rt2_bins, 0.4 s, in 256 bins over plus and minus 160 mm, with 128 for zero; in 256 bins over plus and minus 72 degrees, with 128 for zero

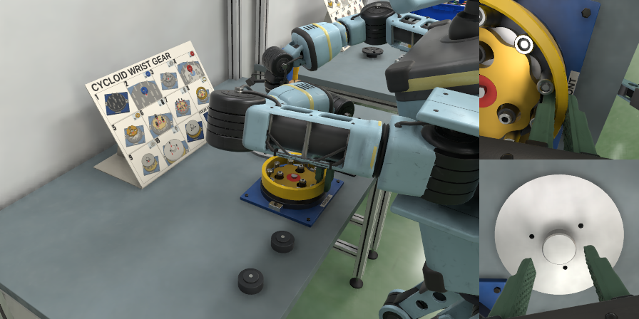R 549 -164 61, -1 0 -100, 24 -97 0, 54. L 309 18 53, 0 0 -100, -100 0 0, 10. Base. Camera 12 855 688, 46 -70 -54, -84 -54 0

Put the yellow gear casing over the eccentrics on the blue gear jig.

0 128 128 128 128 128 128 130 128 129 122 128 128 128 255 128 128 128
